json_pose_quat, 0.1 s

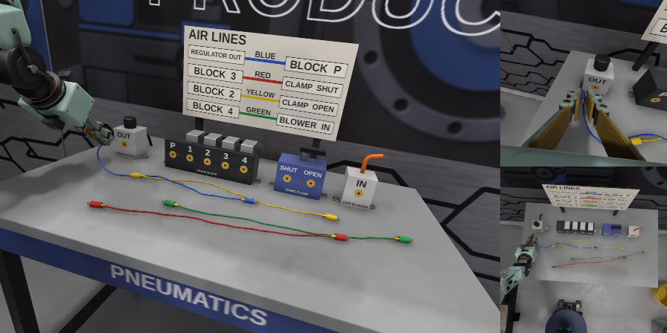R 962 247 945, 75 9 -66, 11 -99 -2, 14. Camera 270 -383 1241, 90 20 -38, 26 -96 11
{"arm": {"position": [0.962, 0.247, 0.945], "rotation": [0.030, -0.909, -0.045, -0.412], "gripper": 0.014}}

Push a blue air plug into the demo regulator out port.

{"arm": {"position": [0.958, 0.238, 0.937], "rotation": [-0.016, -0.910, 0.035, -0.414], "gripper": 0.000}}
